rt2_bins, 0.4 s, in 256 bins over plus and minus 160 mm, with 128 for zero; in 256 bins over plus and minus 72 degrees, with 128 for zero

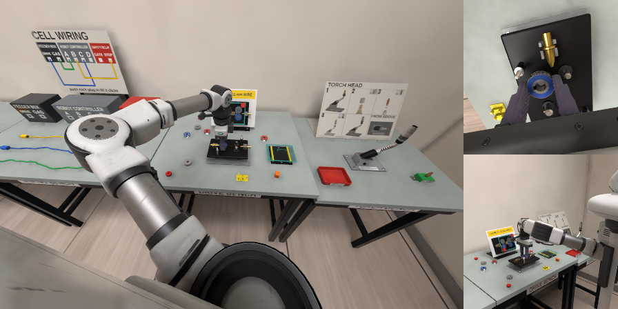R 726 209 82, 0 0 -100, 97 24 0, 34. Base. Camera 247 23 552, 66 20 -72, 29 -96 0

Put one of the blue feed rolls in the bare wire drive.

0 128 128 119 128 128 128 255 128 128 128
